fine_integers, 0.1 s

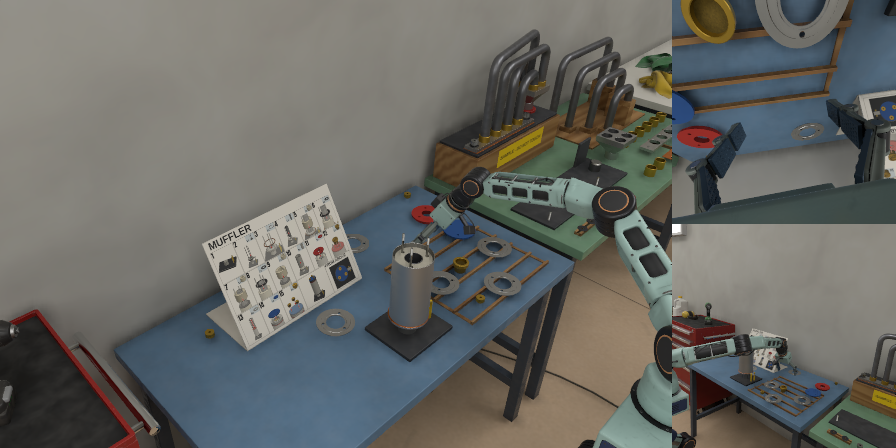R 795 -151 97, 50 8 -86, -17 99 0, 121. Base. Camera -85 1032 1144, 60 -57 -57, -69 -73 0
79501,-15055,9683,-2275,26024,554,12066,0,0,0

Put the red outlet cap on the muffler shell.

79517,-15070,9652,-2277,26029,572,12066,1502,-2334,-16
